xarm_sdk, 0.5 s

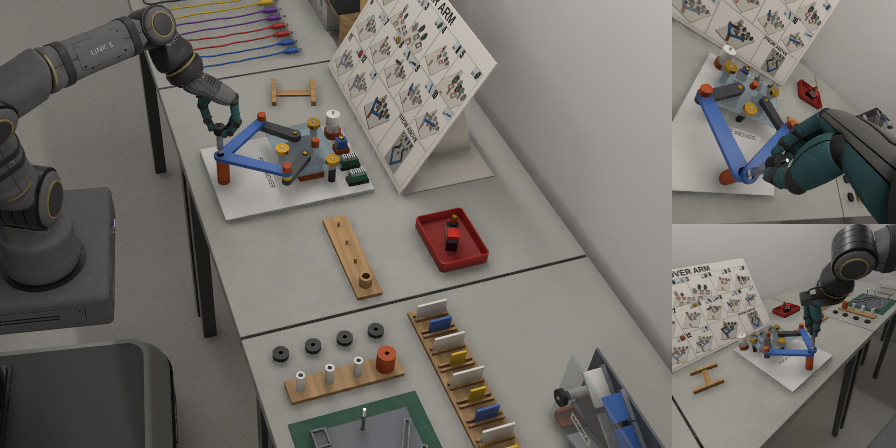R 391 77 140, -3 0 -100, 94 -34 -3, 12, tips 13 25 104, 18 50 105, 3 50 106. Camera 353 -1159 1134, 14 69 -71, 99 -16 4
arm.set_servo_cartesian([390.5, 76.9, 139.5, -178.2, 0.6, 70.1])
arm.set_gripper_position(130)
arm.move_thumb(12.7, 25.0, 104.3)
arm.move_index(17.7, 50.2, 105.3)
arm.move_middle(3.2, 49.7, 105.9)

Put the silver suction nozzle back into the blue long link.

arm.set_servo_cartesian([390.1, 76.5, 134.3, -178.2, 0.6, 70.1])
arm.set_gripper_position(2)
arm.move_thumb(12.9, 40.1, 99.4)
arm.move_index(17.1, 41.1, 102.1)
arm.move_middle(3.7, 42.1, 102.7)
